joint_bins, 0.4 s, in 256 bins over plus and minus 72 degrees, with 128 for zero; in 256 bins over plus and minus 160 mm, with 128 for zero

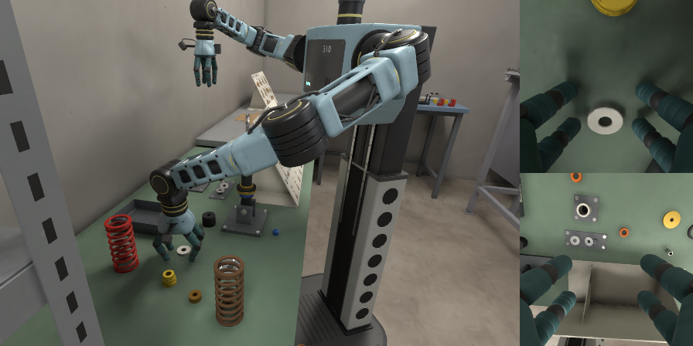R joints 122 81 -101 119 -76 106 -28, 378 -341 389, 0 0 -100, -39 -92 0, 57, tips 19 -36 131, 19 37 131, -19 37 131, -19 -37 131. L joints 66 18 -99 58 -97 62 24, 521 101 18, -3 -9 -100, 95 -32 0, 48, tips 19 32 131, 19 -32 131, -19 -32 131, -19 32 131. Torso joints 742. Base. Camera 522 731 511, -29 -87 -40, -95 30 3

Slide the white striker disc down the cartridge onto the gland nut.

128 128 128 128 128 128 128 130 128 128 128 128 128 128 128 128 128 128 128 128 128 128 128 127 128 128 128 62 128 119 128 128 138 128 128 138 128 128 118 128 128 128 128 128
